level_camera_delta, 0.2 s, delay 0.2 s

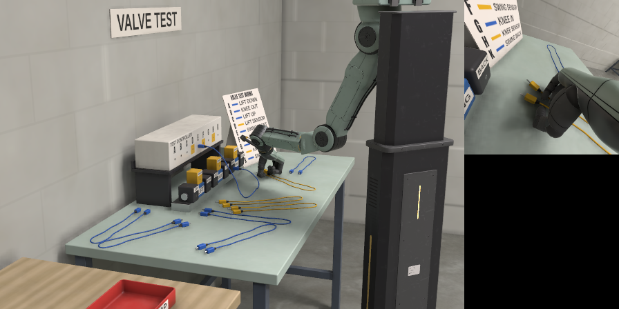R 143 748 2579, -18 97 19, 71 0 71, 9, tips 22 37 128, 23 76 131, 8 52 89, -13 48 79. Base. Camera 748, 0 24 97, 100 1 0

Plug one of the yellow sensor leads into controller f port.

R486501513506500507499t500500500i500500500m500500500r500500500 B500500500
